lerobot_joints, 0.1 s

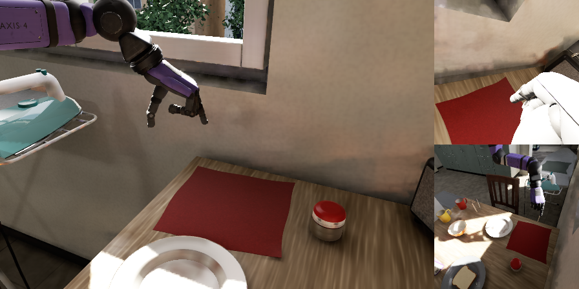R joints 4 1 93 55 -58 -3, 409 -167 183, 0 5 -100, 54 -84 -4, 65, tips 15 -10 122, 16 103 119, 6 37 87, -9 32 79, -18 32 70. Torso joints 488. Base. Camera -152 -494 466, 82 34 -46, 40 -92 2
{"j1.pos": 4.4, "j2.pos": 1.1, "j3.pos": 92.8, "j4.pos": 55.3, "j5.pos": -57.8, "j6.pos": -3.0, "grip.pos": 70, "thumb_x.pos": 15.0, "thumb_y.pos": -10.0, "thumb_z.pos": 122.0, "index_x.pos": 15.7, "index_y.pos": 103.2, "index_z.pos": 118.6, "middle_x.pos": 6.0, "middle_y.pos": 36.5, "middle_z.pos": 86.8, "ring_x.pos": -8.7, "ring_y.pos": 31.6, "ring_z.pos": 78.9, "little_x.pos": -17.9, "little_y.pos": 32.5, "little_z.pos": 70.4, "t1.pos": 487.6, "forward.pos": 0.0, "left.pos": 0.0, "turn_left.pos": 0.0}

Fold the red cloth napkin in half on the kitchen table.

{"j1.pos": 2.8, "j2.pos": 4.1, "j3.pos": 83.5, "j4.pos": 59.4, "j5.pos": -54.8, "j6.pos": 6.0, "grip.pos": 70, "thumb_x.pos": 14.8, "thumb_y.pos": -9.7, "thumb_z.pos": 122.0, "index_x.pos": 15.9, "index_y.pos": 103.4, "index_z.pos": 119.1, "middle_x.pos": 6.5, "middle_y.pos": 36.8, "middle_z.pos": 86.7, "ring_x.pos": -8.8, "ring_y.pos": 31.2, "ring_z.pos": 78.4, "little_x.pos": -17.7, "little_y.pos": 32.6, "little_z.pos": 70.7, "t1.pos": 487.6, "forward.pos": -0.1, "left.pos": 0.0, "turn_left.pos": 0.0}
